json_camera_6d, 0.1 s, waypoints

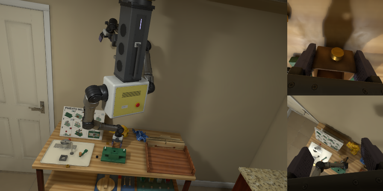R -330 -488 1688, -48 48 73, 75 -21 63, 94. L -263 487 1900, -17 95 26, 98 19 -3, 71. Base. Camera 1315, 16 -90 -42
{"right": {"position": [-0.330, -0.488, 1.688], "rotation": [-0.459, -0.849, 0.262, 0.748, -0.210, 0.629], "gripper": 0.094}, "left": {"position": [-0.263, 0.487, 1.900], "rotation": [0.081, -0.247, 0.966, 0.982, 0.188, -0.034], "gripper": 0.071}, "base": [0.000, 0.000, 0.000]}

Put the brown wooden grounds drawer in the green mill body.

{"right": {"position": [-0.330, -0.489, 1.688], "rotation": [-0.463, -0.845, 0.267, 0.748, -0.211, 0.629], "gripper": 0.094}, "left": {"position": [-0.265, 0.488, 1.896], "rotation": [0.026, -0.257, 0.966, 0.986, 0.164, 0.017], "gripper": 0.061}, "base": [0.000, 0.000, 0.000]}
